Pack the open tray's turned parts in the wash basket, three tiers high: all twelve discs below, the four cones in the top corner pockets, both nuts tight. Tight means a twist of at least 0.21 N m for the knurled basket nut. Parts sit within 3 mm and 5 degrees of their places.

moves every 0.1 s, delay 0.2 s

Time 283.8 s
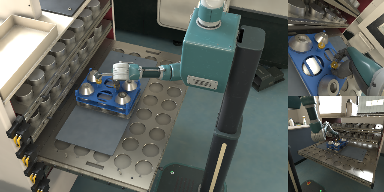C547 R467813559498600505481495598024t514527625i524566625m507566625r491542556l478542551e555777547

R502499499500442500500t500497500i500502500
R502499499500441500500e527464574
R501499498500441500500r500499504l500499503
R500500498500442499500r499499503
R500500499499447499500i499501500r499499507l501498506
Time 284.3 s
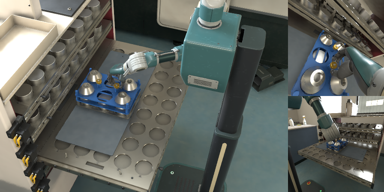C547 R468813560494600503410493544031t515524625i524569625m507570625r491542556l478542551e570767575

R500499500498453500500
R501499500498457500500l500500503
R500498501499462500500r500500502l500500502
R500498502500466500500r500500502l500500502
R500499501500467500500e473477512
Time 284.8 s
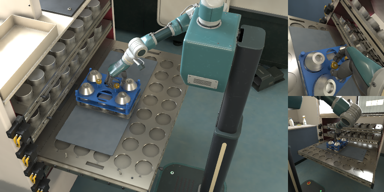C547 R468813559495600498409494459032t515523625i523570625m507570625r490541564l478540557e564743603

R500499500499465499500
R499498500499463499500
R499498498499461500500t500501500m500499500
R499499498499455500500i500499500
R499500498500447500500
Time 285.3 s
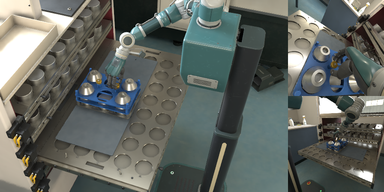C547 R468813560497600496449495414032t515523625i523570625m507570625r490541565l478540559e552734608

R499500499500450500500
R500500499500460499500e461501484
R501500499500476499500
hold
hold
